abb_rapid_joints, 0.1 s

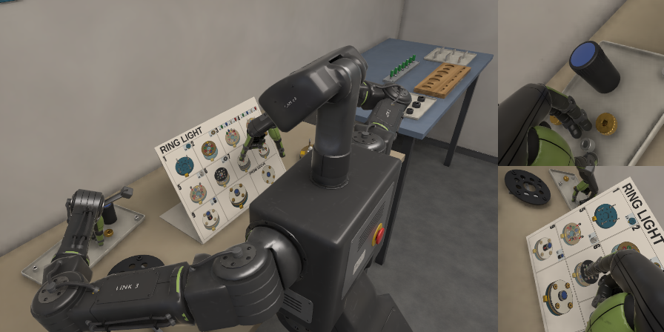R joints 91 86 -68 137 102 -68 10, 328 -231 1040, 0 2 -100, 71 71 1, 72, tips 15 -12 123, 15 105 124, 7 44 75, -10 40 66, -21 39 60. L joints 72 35 -78 80 55 -57 35, 625 156 861, 0 0 -100, -97 25 0, 23, tips 15 -27 124, 24 -66 126, 7 -65 125, -10 -40 66, -21 -40 59. Torso joints 386. Base. Camera -198 521 1614, 50 -66 -55, -80 -59 -2
T_ROB_R: MoveAbsJ [90.7,85.7,-68.1,137.3,101.8,-67.8,9.5], vmax, fine, tool0;
T_ROB_R: g_MoveTo 71.5;
T_ROB_R: Set_thumb [15.3,-11.9,123.0];
T_ROB_R: Set_index [14.9,105.4,123.6];
T_ROB_R: Set_middle [6.6,43.8,74.9];
T_ROB_R: Set_ring [-10.3,39.9,66.5];
T_ROB_R: Set_little [-21.3,38.7,59.5];
T_ROB_L: MoveAbsJ [72.4,34.9,-78.1,79.6,55.3,-57.1,35.2], vmax, fine, tool0;
T_ROB_L: g_MoveTo 23.3;
T_ROB_L: Set_thumb [14.6,-27.5,124.3];
T_ROB_L: Set_index [23.8,-66.2,125.6];
T_ROB_L: Set_middle [6.5,-65.4,125.2];
T_ROB_L: Set_ring [-9.6,-40.3,65.9];
T_ROB_L: Set_little [-20.9,-39.5,59.2];
Set_torso [386.5];
Set_base [0.0,0.0,0.0];

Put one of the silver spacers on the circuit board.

T_ROB_R: g_MoveTo 71.7;
T_ROB_R: Set_thumb [15.8,-12.1,122.9];
T_ROB_R: Set_index [14.7,105.7,124.2];
T_ROB_R: Set_middle [6.6,43.7,74.8];
T_ROB_R: Set_ring [-10.4,39.9,66.5];
T_ROB_R: Set_little [-20.9,38.7,59.3];
T_ROB_L: MoveAbsJ [72.4,34.9,-78.1,79.7,55.3,-57.1,35.2], vmax, fine, tool0;
T_ROB_L: g_MoveTo 21.1;
T_ROB_L: Set_thumb [14.6,-30.0,124.3];
T_ROB_L: Set_index [23.8,-63.2,125.6];
T_ROB_L: Set_middle [6.6,-63.0,125.2];
T_ROB_L: Set_ring [-10.4,-40.2,65.5];
T_ROB_L: Set_little [-20.7,-39.5,59.2];
Set_base [-0.1,0.0,0.0];
